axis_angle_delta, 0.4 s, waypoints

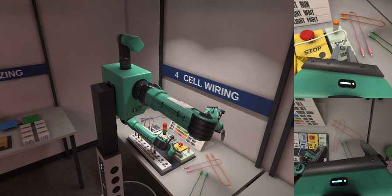R 434 -456 337, 34 8 -94, 22 -98 0, 110. L 368 -239 55, 72 -40 -56, -49 -87 -1, 26. Base. Camera -508 -1103 1089, 50 76 -42, 83 -55 -1

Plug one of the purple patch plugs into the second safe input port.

right position: 0.0 0.0 0.1
left position: 0.1 -0.1 0.4; rotation: 0.19 0.93 -0.31 0.5; gripper: 1.9
base: 0.0 0.0 0.0
